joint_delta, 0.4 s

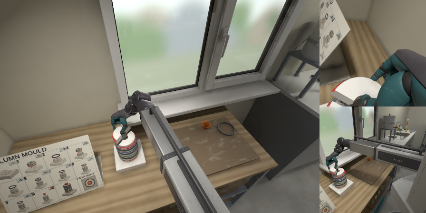R joints -48 93 186 35 -75 -37, 420 608 242, -31 -2 -95, 4 100 -3, 8, tips 15 31 122, 15 76 123, 7 33 70, -8 29 64, -17 31 57. Torso joints 717. Base. Camera 30 207 883, 68 29 -68, 40 -92 0

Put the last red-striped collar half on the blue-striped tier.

R501482498503511485492t501519493i502483498m500500500r500500499l500500501 B500500500
